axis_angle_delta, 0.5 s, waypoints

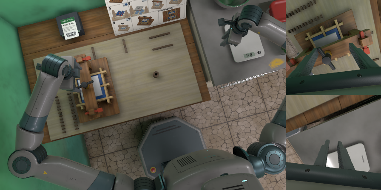R 594 -338 165, 0 0 -100, 84 -54 0, 24. L 605 388 221, -1 -1 -100, 96 -30 0, 94. Base. Camera 358 157 1199, 9 -3 -100, -29 -96 0

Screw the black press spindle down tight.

right position: -0.1 0.0 0.0; rotation: 0.90 -0.42 0.15 0.1
left position: -3.0 -2.0 -0.3; rotation: 0.07 -0.02 1.00 7.3; gripper: 9.4
base: 0.0 0.0 0.0
